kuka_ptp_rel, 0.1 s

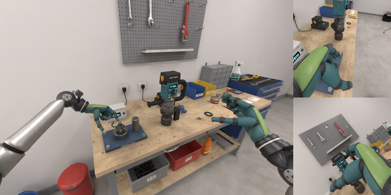R joints 26 15 -3 124 46 -43 62, 558 -114 375, 38 92 4, 84 -37 40, 96, tips 15 -12 123, 21 106 124, 4 106 125, -13 107 122, -28 104 102. L joints 40 63 -17 90 106 -78 9, 530 344 215, -20 -62 -76, -95 31 0, 53, tips 15 -1 124, 15 -93 125, 6 -44 74, -10 -40 66, -21 -39 60. Camera 138 28 584, 86 27 -43, 30 -95 0

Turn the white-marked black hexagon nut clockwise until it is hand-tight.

END
